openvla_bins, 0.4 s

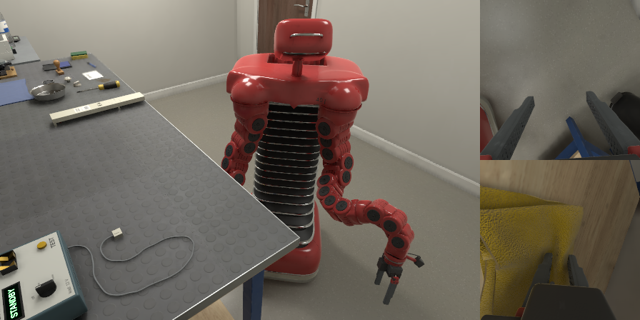R -320 619 1228, -41 91 0, -45 -20 -87, 23. L 512 472 1099, -10 92 38, -8 37 -92, 80. Camera 1496, 0 -81 -58

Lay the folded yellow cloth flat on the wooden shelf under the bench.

129 120 124 127 127 126 143 128 128 128 128 128 128 255
